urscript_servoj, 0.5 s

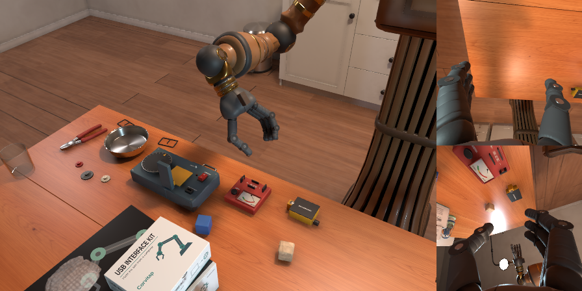R joints 15 31 90 -110 97 29, 540 -288 200, 9 63 -77, -94 31 14, 56, tips 0 -38 145, 23 35 147, 0 35 147, -23 35 147. L joints 48 0 55 0 -103 90, 699 237 203, 0 0 -100, 0 -100 0, 126, tips 0 76 145, 23 -74 147, 0 -74 147, -23 -74 147. Torso joints 841. Camera 1162 67 783, -61 -48 -64, -57 82 -6
servoj([0.2669, 0.5362, 1.5774, -1.9206, 1.6861, 0.5116]) # right
rq_move(143) # right
set_thumb([0.000, -0.038, 0.145]) # right
set_index([0.023, 0.035, 0.147]) # right
set_middle([0.000, 0.035, 0.147]) # right
set_ring([-0.023, 0.035, 0.147]) # right
servoj([0.8440, 0.0003, 0.9565, 0.0000, -1.7994, 1.5711]) # left
rq_move(0) # left
set_thumb([0.000, 0.076, 0.145]) # left
set_index([0.023, -0.074, 0.147]) # left
set_middle([0.000, -0.074, 0.147]) # left
set_ring([-0.023, -0.074, 0.147]) # left
set_torso([0.841])

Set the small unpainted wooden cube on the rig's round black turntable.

servoj([0.6050, 0.2107, 1.2220, -2.3678, 1.8912, 0.1436]) # right
set_index([0.023, 0.036, 0.147]) # right
set_middle([0.000, 0.036, 0.147]) # right
set_ring([-0.023, 0.036, 0.147]) # right
servoj([0.8446, 0.0002, 0.9554, 0.0001, -1.8002, 1.5711]) # left
